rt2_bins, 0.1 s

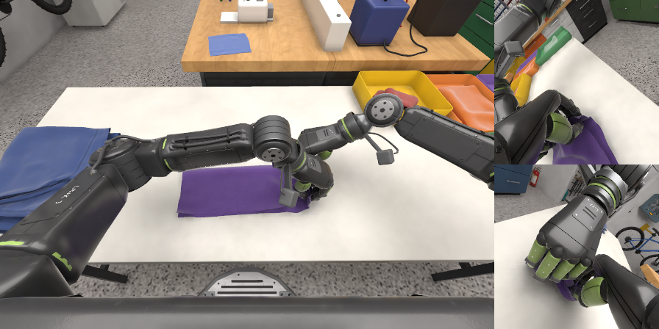R 414 -155 39, 0 13 -99, -1 99 13, 0, tips 15 44 122, 21 57 126, 4 54 125, -12 50 121, -27 52 109. L 327 -150 41, 0 0 -100, -3 100 0, 1, tips 15 -42 122, 21 -57 125, 4 -58 124, -13 -54 122, -28 -56 109. Base. Head 0 55. Camera 94 -2 511, 57 0 -82, 0 -100 0

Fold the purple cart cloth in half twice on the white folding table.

0 128 129 131 126 128 128 255 128 128 128 128 128 128 128 128 128 128 128 128 128 128 128 128 129 131 128 128 128 255 128 128 128 128 128 128 128 128 128 128 128 128 128 128 128 128 128 128 128 128
